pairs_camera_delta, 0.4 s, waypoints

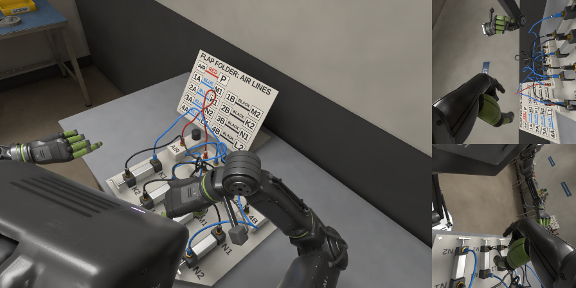R -74 167 636, -10 49 87, -99 7 -15, 31, tips 15 15 125, 15 79 125, 6 43 74, -10 40 66, -21 40 59. L -354 3 777, 54 -27 80, -82 3 57, 32, tips 15 -15 125, 15 -79 126, 7 -44 74, -10 -40 66, -21 -39 59. Base. Camera 826, 6 -70 -71

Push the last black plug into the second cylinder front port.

R: position x=+143 y=+42 z=-38 rotation rx=-10.1 ry=+2.7 rz=+0.6 grip=+1 thumb thumb_x=+0 thumb_y=+0 thumb_z=+0 index index_x=+0 index_y=+0 index_z=+0 middle middle_x=+0 middle_y=+0 middle_z=+0 ring ring_x=+0 ring_y=+0 ring_z=+0 little little_x=+0 little_y=+0 little_z=+0 | L: position x=+0 y=+0 z=+0 rotation rx=+0.0 ry=-0.1 rz=+0.0 thumb thumb_x=+0 thumb_y=+0 thumb_z=+0 index index_x=+0 index_y=+0 index_z=+0 ring ring_x=+0 ring_y=+0 ring_z=+0 little little_x=+0 little_y=+0 little_z=+0 | base forward=+0 left=+0 turn_left=+0.0
